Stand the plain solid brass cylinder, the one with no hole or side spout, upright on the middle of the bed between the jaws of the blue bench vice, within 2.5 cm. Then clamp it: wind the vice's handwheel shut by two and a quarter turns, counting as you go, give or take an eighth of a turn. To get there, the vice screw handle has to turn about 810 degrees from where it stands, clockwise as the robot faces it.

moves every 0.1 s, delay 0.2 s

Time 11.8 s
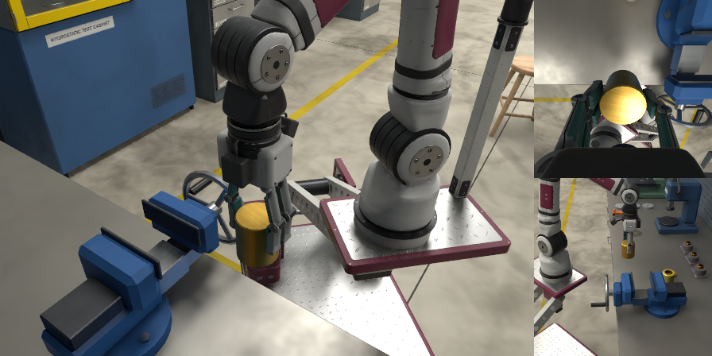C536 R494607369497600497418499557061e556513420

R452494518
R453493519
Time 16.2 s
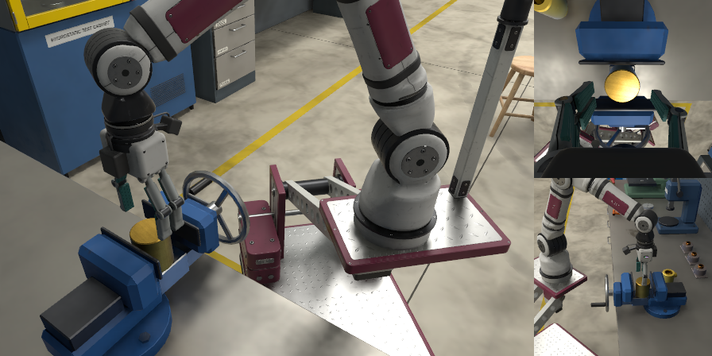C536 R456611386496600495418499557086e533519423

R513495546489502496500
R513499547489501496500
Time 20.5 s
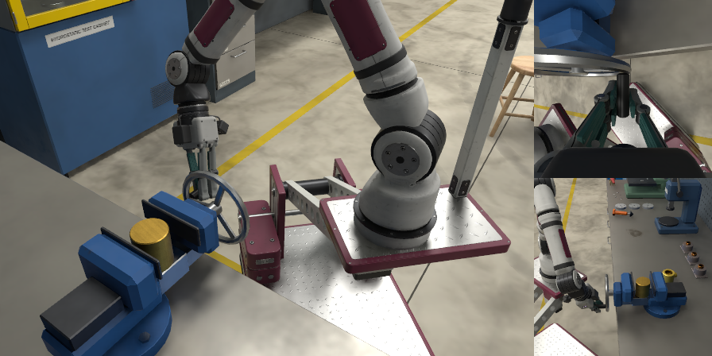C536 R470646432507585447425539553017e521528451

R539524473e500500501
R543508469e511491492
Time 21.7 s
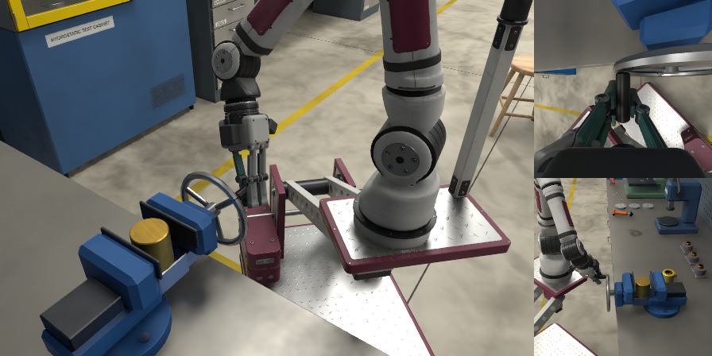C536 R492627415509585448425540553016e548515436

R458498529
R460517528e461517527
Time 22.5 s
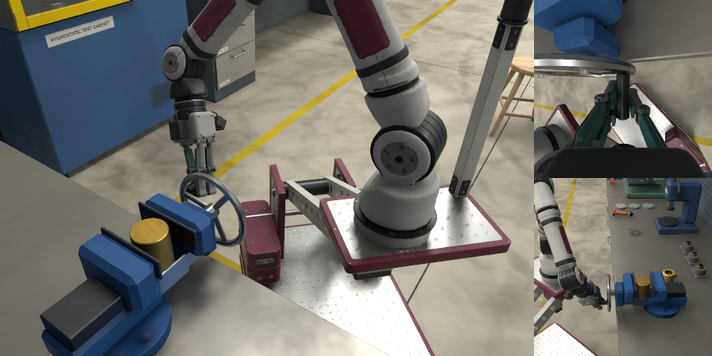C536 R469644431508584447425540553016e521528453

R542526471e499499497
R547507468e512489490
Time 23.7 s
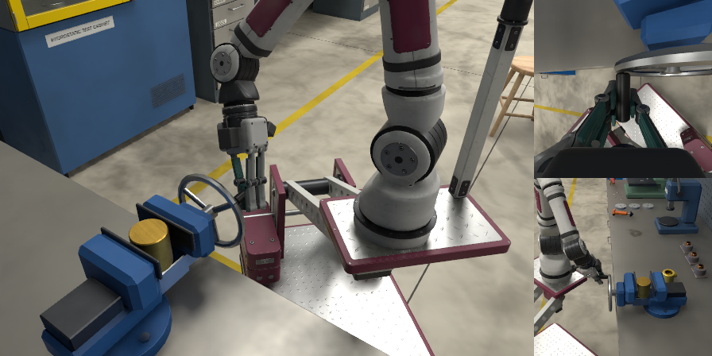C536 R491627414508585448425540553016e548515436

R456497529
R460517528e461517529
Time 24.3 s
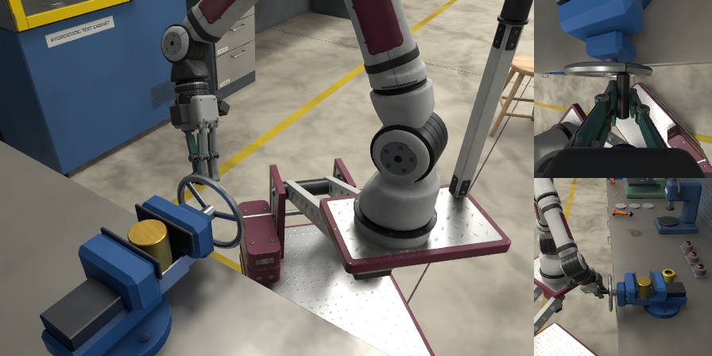C536 R469632428509585447425540552017e527524451

R520548486
R530538479
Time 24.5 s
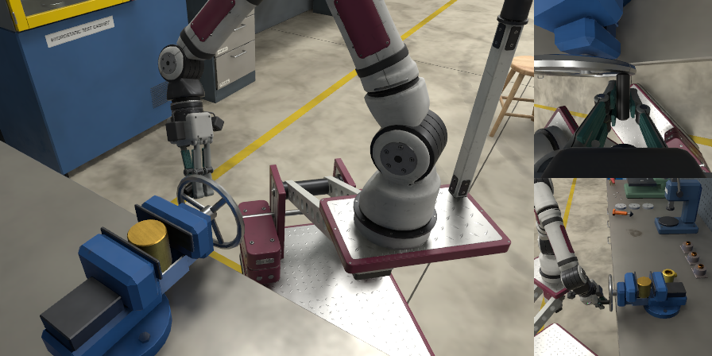C536 R468644429508585447425539553016e521528454

R535525476
R533511477
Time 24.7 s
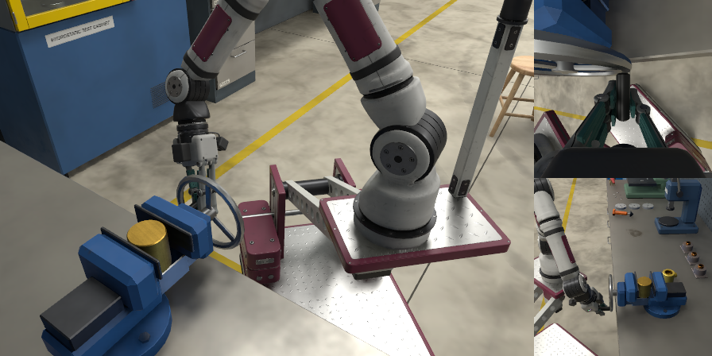C536 R472654426507585447425539553016e518531455

R528500481
R516496490
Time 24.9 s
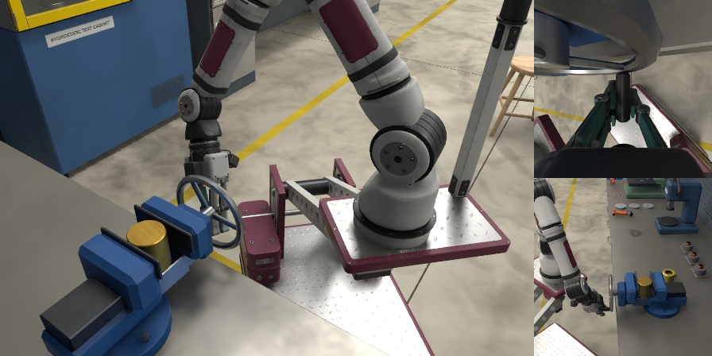C536 R479659421508585447425540553016e518531455

hold
R502497500
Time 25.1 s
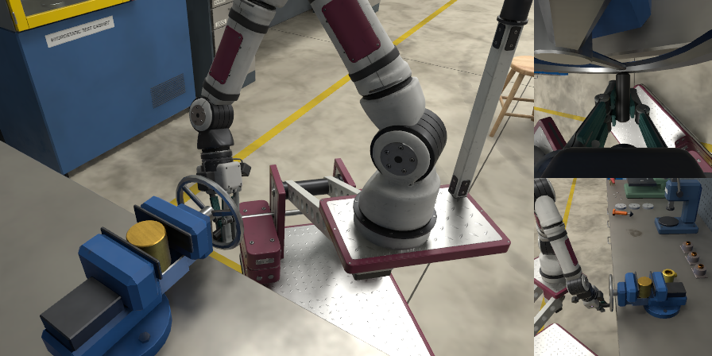C536 R484660417507585448424539553016e519529454

hold
R502497500501500500540
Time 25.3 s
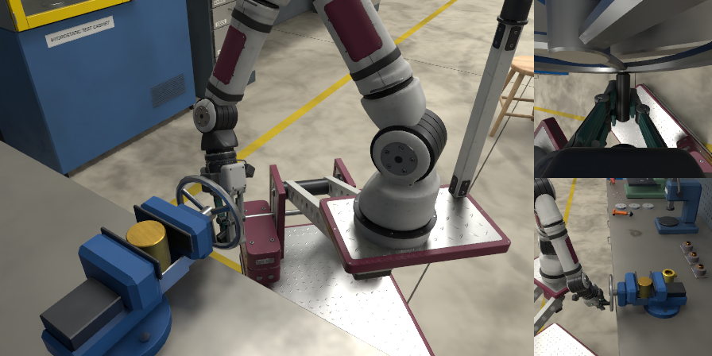C536 R484659417508585447425540553016e519529454

R502497500501500500540
R501497501501501500540
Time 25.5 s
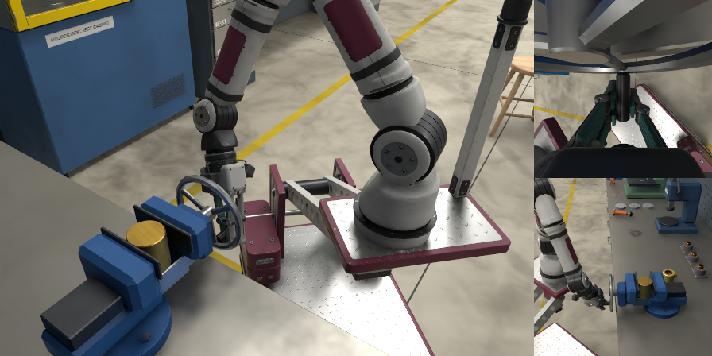C536 R484659417508585447425540552019e519529453

R500497502500501500522
R499497502
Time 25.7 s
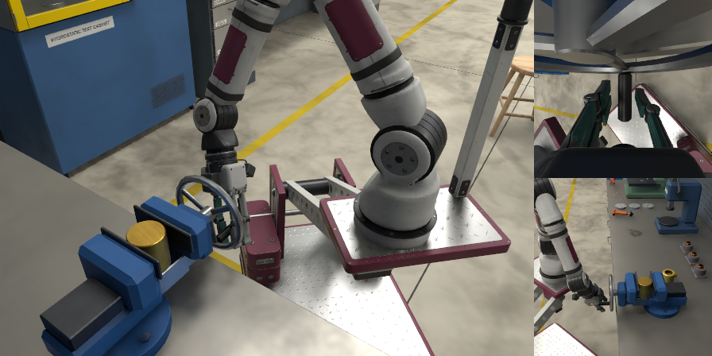C536 R484659417508585448425539553055e520529453

R499497502
R500495504
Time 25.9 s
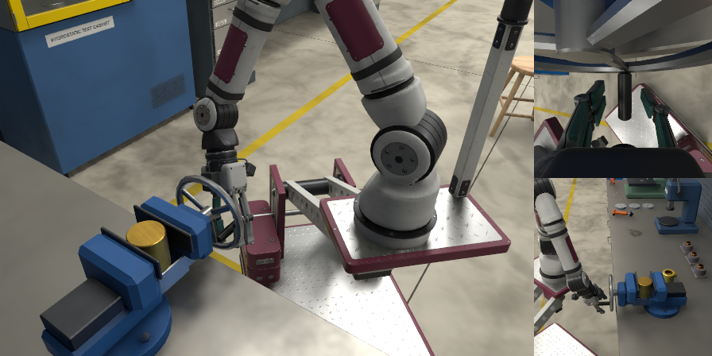C536 R484659417508585448425540553058e520529453

R500487508
R498478513
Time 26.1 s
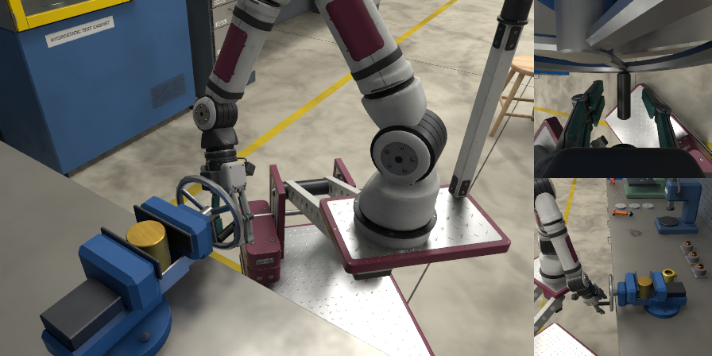C536 R484658418508585448425540553060e521528453

R498469520e524487497
R499464525e527486497
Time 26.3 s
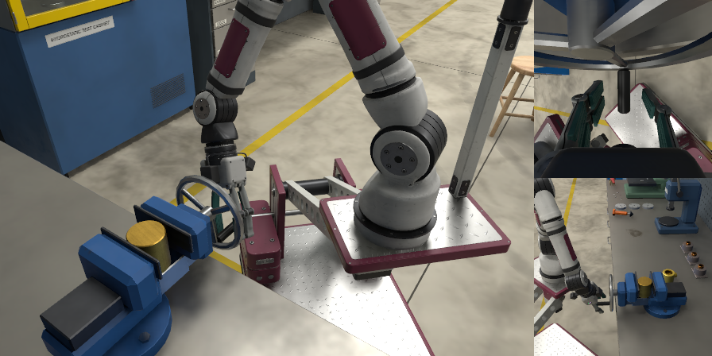C536 R484654420508585448425539553060e524526452

R501462529
R501464530
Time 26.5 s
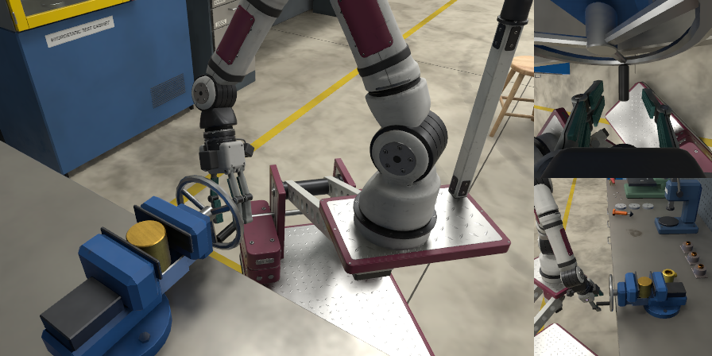C536 R483646426507585448425539553060e530523451

R502468528
R502476521
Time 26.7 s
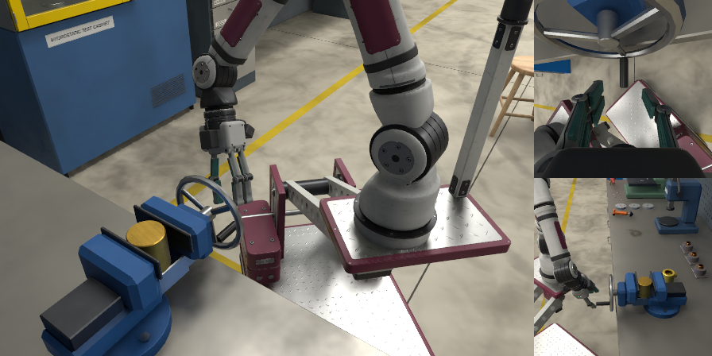C536 R484638432507585448425539553060e536520450

R502486512
hold
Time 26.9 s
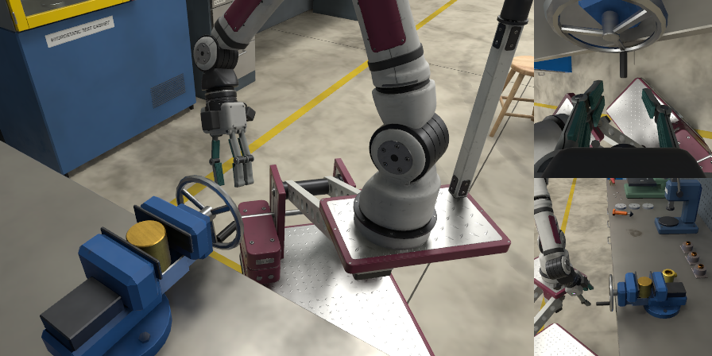C536 R484633437507585448425539553060e539519449

hold
hold
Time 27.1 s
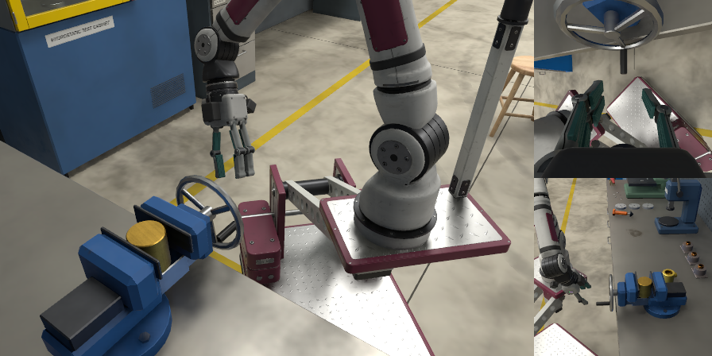C536 R484632438508585448425539553060e539519449

hold
hold
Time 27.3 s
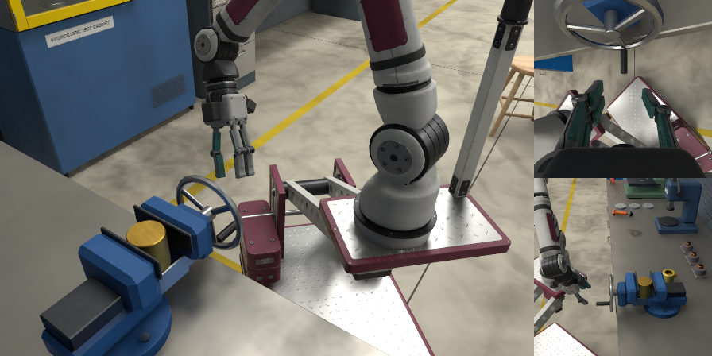C536 R484632438508585448425540553060e539519449

hold
hold
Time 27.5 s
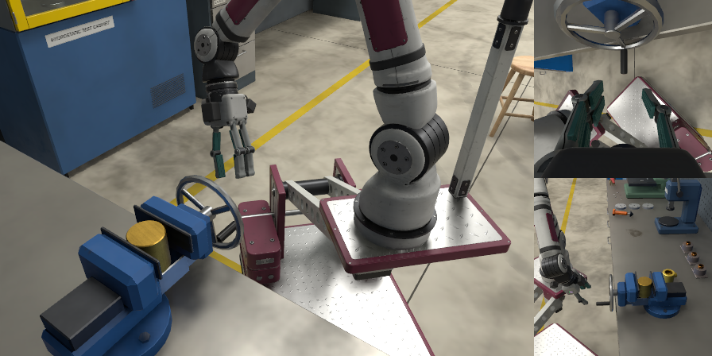C536 R484632438508585448425540553060e539519449

hold
hold
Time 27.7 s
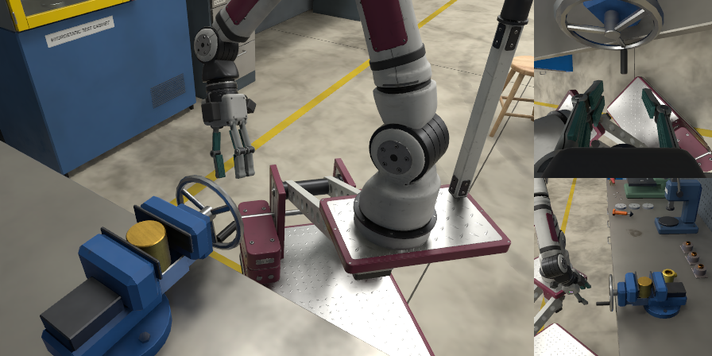C536 R484632438508585448425540553060e539519449

hold
hold
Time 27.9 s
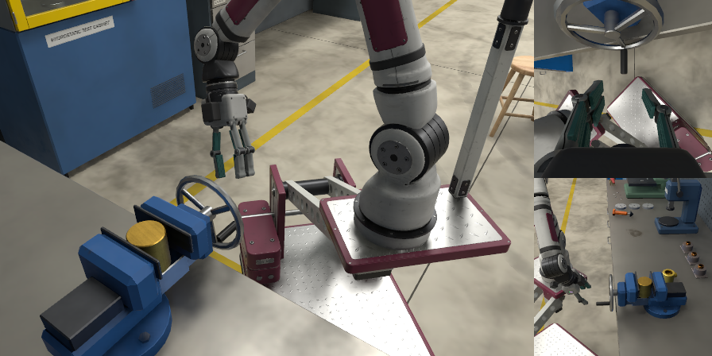C536 R484632438508585448425540553060e539519449

done
